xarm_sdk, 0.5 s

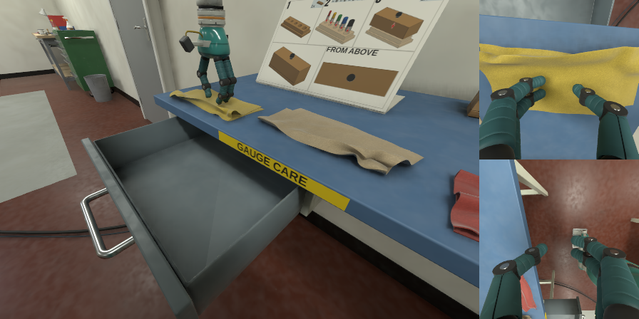R 273 -402 985, 1 0 -100, -100 0 -1, 36, tips 0 -27 146, 12 26 146, -12 26 147. L 473 470 884, -2 2 -100, -1 100 2, 41, tips 0 30 146, 12 -29 147, -12 -29 147. Base. Head 46 36. Camera 169 63 1032, 57 58 -58, 72 -70 0
right.set_servo_cartesian([272.8, -402.4, 984.5, -179.5, 0.3, -90.1])
right.set_gripper_position(243)
right.move_thumb(0.0, -27.1, 145.8)
right.move_index(11.5, 26.2, 146.4)
right.move_middle(-11.5, 26.1, 146.7)
left.set_servo_cartesian([473.4, 469.9, 883.5, 179.1, -1.3, -179.4])
left.set_gripper_position(278)
left.move_thumb(0.0, 29.6, 145.6)
left.move_index(11.5, -28.7, 146.8)
left.move_middle(-11.5, -28.8, 146.7)
base.move(0.0, 0.0, 0.0)
head.move(45.9, 35.5)

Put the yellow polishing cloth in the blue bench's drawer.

right.set_gripper_position(246)
right.move_thumb(0.0, -26.9, 145.8)
right.move_index(11.5, 26.3, 146.4)
right.move_middle(-11.5, 27.0, 147.1)
left.set_servo_cartesian([473.6, 469.8, 878.9, 179.1, -1.2, -179.4])
left.set_gripper_position(277)
left.move_thumb(0.0, 29.8, 145.7)
left.move_index(11.5, -28.5, 147.1)
left.move_middle(-11.5, -28.6, 147.0)
head.move(45.7, 35.5)
